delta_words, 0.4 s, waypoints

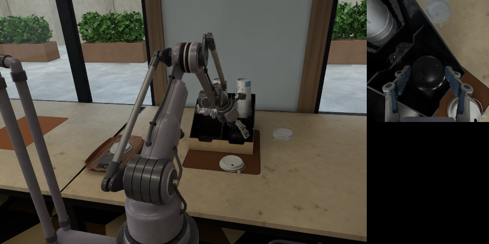R 212 526 1015, 47 86 22, 44 0 -90, 78. Camera 593, -2 42 91, 100 5 0

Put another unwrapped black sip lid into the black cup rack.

R left 1 down 27 tipaway 0 close 6
